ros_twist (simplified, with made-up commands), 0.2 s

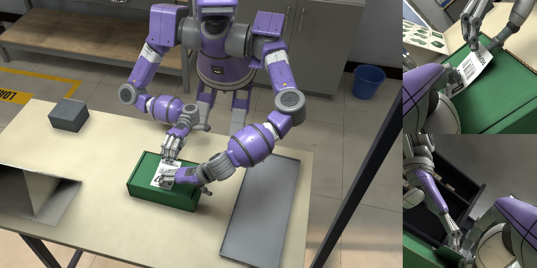R 491 -52 907, 86 -7 -51, 50 -5 86, 12, tips 14 33 124, 21 60 125, 4 60 125, -12 61 122. L 570 26 867, 3 -10 -99, 4 99 -10, 96, tips 15 36 107, 21 -129 107, 5 -132 107, -12 -131 105. Base. Camera 1225 286 1916, -64 -20 -74, -28 96 -2

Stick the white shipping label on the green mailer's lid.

right_twist: {linear: {x: 0.008, y: -0.001, z: 0.002}, angular: {x: 0.03, y: 0.44, z: 0.00}}
right_gripper: {position: 0.017}
right_thumb: {thumb_x: -0.001, thumb_y: -0.008, thumb_z: 0.000}
right_index: {index_x: 0.000, index_y: 0.005, index_z: 0.000}
right_middle: {middle_x: 0.000, middle_y: 0.005, middle_z: 0.000}
right_ring: {ring_x: 0.000, ring_y: 0.010, ring_z: 0.000}
left_twist: {linear: {x: 0.000, y: 0.001, z: -0.012}, angular: {x: 0.00, y: 0.00, z: 0.00}}
left_gripper: {position: 0.096}
left_thumb: {thumb_x: 0.000, thumb_y: 0.000, thumb_z: 0.000}
left_index: {index_x: 0.000, index_y: 0.000, index_z: 0.000}
left_middle: {middle_x: 0.000, middle_y: 0.000, middle_z: 0.000}
left_ring: {ring_x: 0.000, ring_y: 0.000, ring_z: 0.000}
cmd_vel: {linear: {x: 0.000, y: 0.000}, angular: {z: 0.00}}
